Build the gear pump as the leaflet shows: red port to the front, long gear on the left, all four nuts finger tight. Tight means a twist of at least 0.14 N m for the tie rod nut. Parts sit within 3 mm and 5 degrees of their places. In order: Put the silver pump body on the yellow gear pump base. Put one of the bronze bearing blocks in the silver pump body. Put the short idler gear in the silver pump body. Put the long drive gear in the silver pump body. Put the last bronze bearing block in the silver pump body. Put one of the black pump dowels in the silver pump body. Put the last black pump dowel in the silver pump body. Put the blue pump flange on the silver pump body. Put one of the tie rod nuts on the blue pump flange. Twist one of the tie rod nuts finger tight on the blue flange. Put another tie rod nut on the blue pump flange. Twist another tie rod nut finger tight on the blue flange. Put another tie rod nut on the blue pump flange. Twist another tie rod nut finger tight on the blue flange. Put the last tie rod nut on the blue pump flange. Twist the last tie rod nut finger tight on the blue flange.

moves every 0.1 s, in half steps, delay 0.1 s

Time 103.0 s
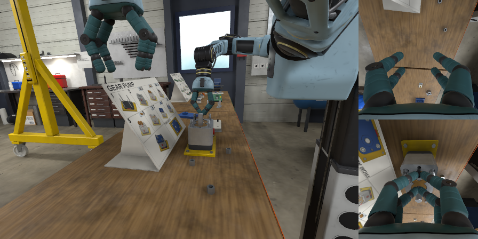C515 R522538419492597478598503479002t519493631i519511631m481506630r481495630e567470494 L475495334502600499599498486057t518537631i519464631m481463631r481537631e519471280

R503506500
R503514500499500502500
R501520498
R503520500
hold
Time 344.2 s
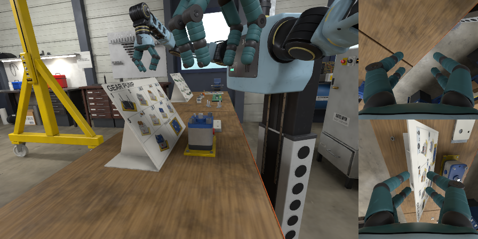C515 R465493452507599491598491481031t519476631i519524631m481524631r481477631e502466516 L515495314502600501588498547057t518537631i519464631m481463631r481537631e581472297

R447512573481414505500
R451524564482414507500
R458536556482422507500
R462550549485434506500
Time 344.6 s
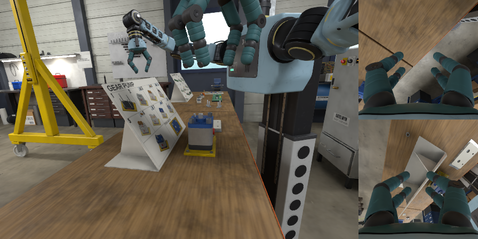C515 R455495464512598485595494531031t519476631i519524631m481524631r481477631e503470519 L514495314502600501588498547057t518537631i519464631m481463631r481537631e581472297

R469572544489456504500
R474594538
R482614527
R488626516
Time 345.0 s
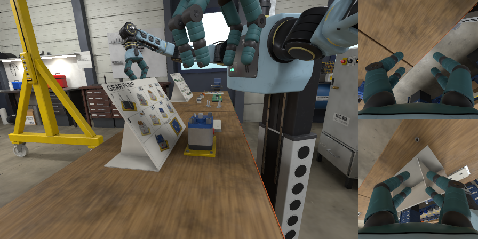C515 R449506472515597481581499559031t519476631i519524631m481524631r481477631e504475521 L514495314502600501588498547057t518537631i519464631m481463631r481537631e581472297

R497628508500500503500e508536516
R502628504
R503628502
R503628502
